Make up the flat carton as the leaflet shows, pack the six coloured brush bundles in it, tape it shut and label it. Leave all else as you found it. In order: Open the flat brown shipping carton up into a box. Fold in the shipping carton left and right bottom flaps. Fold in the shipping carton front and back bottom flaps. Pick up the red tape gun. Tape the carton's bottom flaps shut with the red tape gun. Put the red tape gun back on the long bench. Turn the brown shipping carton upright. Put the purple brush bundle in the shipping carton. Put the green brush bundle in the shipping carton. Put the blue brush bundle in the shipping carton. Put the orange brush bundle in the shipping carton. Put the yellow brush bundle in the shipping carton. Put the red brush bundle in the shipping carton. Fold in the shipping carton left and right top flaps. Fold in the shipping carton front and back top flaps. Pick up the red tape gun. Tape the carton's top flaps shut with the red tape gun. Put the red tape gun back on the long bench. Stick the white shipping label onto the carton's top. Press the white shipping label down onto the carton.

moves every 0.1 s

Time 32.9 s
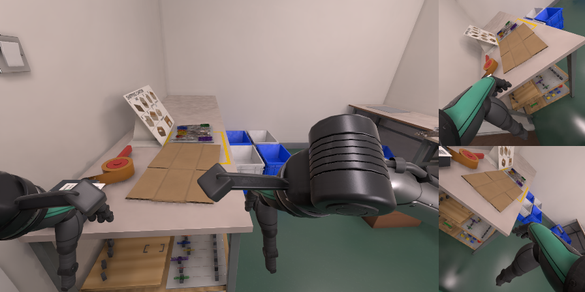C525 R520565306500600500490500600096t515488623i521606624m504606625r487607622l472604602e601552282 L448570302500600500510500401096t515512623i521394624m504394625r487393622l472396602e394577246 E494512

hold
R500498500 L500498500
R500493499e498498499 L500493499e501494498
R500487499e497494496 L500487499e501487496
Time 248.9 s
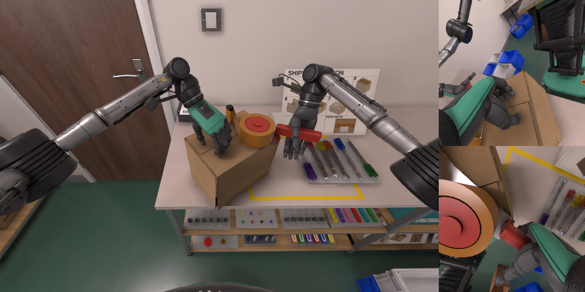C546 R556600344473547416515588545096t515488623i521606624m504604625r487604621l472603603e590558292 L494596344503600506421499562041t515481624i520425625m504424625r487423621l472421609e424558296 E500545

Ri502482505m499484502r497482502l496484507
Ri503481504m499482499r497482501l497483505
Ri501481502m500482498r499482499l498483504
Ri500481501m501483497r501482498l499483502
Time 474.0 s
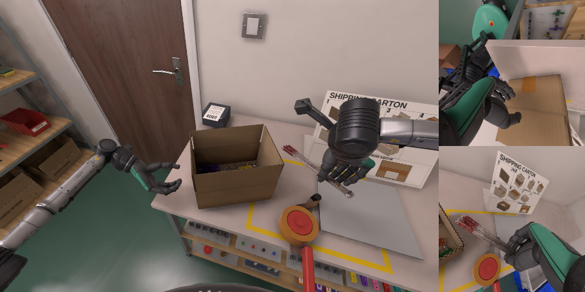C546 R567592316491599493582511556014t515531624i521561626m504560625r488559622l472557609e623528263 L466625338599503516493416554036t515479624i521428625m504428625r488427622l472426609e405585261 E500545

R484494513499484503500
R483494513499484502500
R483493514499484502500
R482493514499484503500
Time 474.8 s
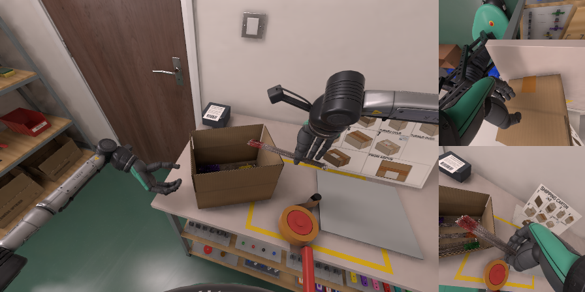C546 R552587328491598485547518586014t515531624i521561626m504560625r488559622l472557609e619525271 L466624338599503516494416554036t515479624i521428625m504428625r488427622l472426609e405585261 E500545

R480496515499484503500
R479495515499484502500
R478496515498484502500
R478497516498484503500
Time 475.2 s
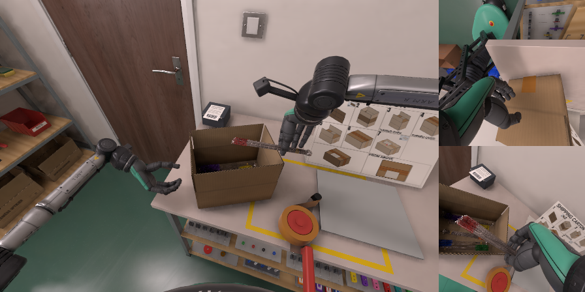C546 R542586334492598479525522594014t515531624i521561626m504560625r488559622l472557609e615524276 L466624338599503517493416554036t515479624i521428625m504428625r488427622l472426609e405585261 E500545

R478498516499484503500
R478499517500485502500
R477500518499486502500
R477503518499488502500t501517495
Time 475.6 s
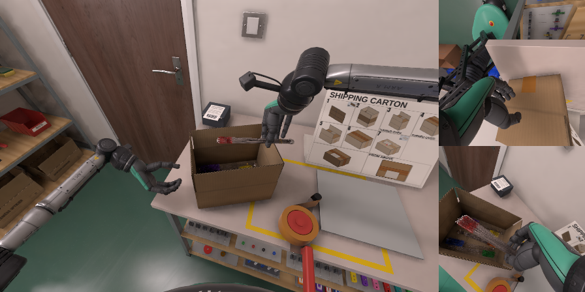C546 R533586341494597476504524597014t515531624i521561626m504560625r488559622l472557609e609524283 L466624338599503517494416554036t515479624i521428625m504428625r488427622l472426609e405585261 E500545

R476505518499489502500
R475507518500489502500
R473508518500488502500e478502518
R472509518499488502500
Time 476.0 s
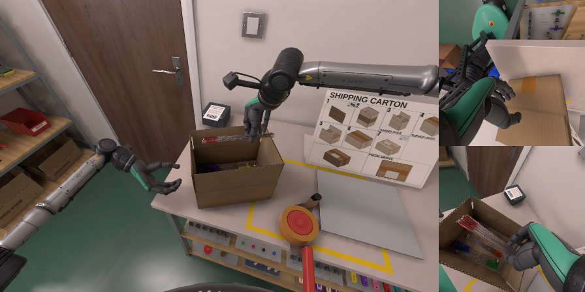C546 R522589348496596474487526596014t515531624i521561626m504560625r488558622l472557609e601525290 L466624338599503516493416554036t515479624i521428625m504428625r488427622l472426609e405585261 E500545

R474508517499490502500
R483506511500494501500
hold
hold
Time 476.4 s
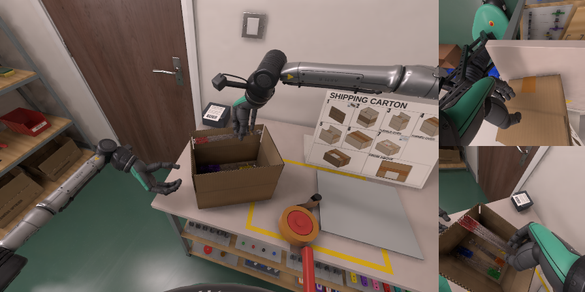C546 R517591352497596473479526594014t515531624i521561626m504560625r488558622l472557609e594527295 L466625338599503516493416554036t515479624i521428625m504428625r488427622l472426609e406585260 E500545

hold
R501499499500500501500
R501501500
R503513502499499503500
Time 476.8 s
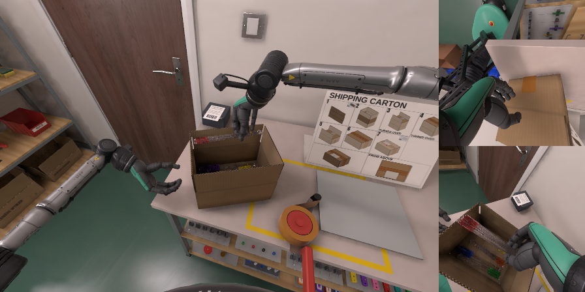C546 R517592352496596473479526594014t515531624i521561626m504560625r488558622l472557609e595527295 L466625338599503516493416554036t515479624i521428625m504428625r488427622l472426609e405585261 E500545

R505526504499498506500
R506534504498498508500
R506536503498499508500
R503537502499499506500
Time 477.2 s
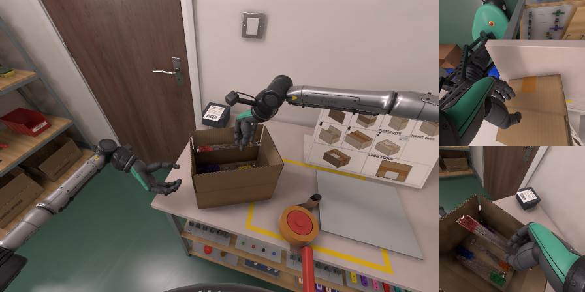C546 R519606354487594469474526593014t515531624i521561626m504560625r488558622l472557609e597535293 L466625338599503516494416554036t515479624i521428625m504428625r488427622l472426609e405585261 E500545

R501538502499499505500
R500539502
R500540502
R499539501
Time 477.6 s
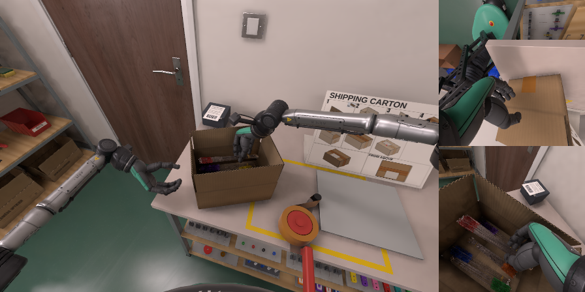C546 R519623355484594468472527592014t515531624i521561626m504560625r488558622l472557609e595543294 L466625338599503517493416554036t515479624i521428625m504428625r488427622l472426609e405585261 E500545

R499538500
R499536499e490514503
R499533500
R500527500501500500500
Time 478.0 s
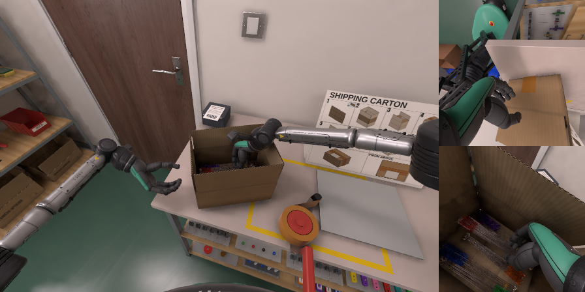C546 R518637355484594468472526592014t515531624i521561626m504560625r488558622l472557609e590549295 L466624338599503517493416554036t515479624i521428625m504428625r488427622l472426609e405585261 E500545

R501522500
R500516500
R500512499
R501510498t499517494i500489496r499503501
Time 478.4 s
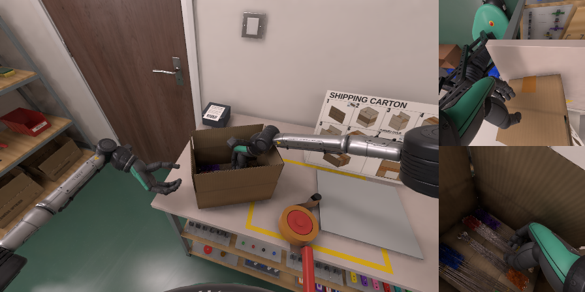C546 R518642356484594470472525593014t517531625i521561626m504559624r488554619l472557609e588552295 L466624338599503516493416554036t515479624i521428625m504428625r488427622l472426609e405585261 E500545

R502510497
Rm499500500r499507503
R502509496
Rt497518494m499501501r499509504
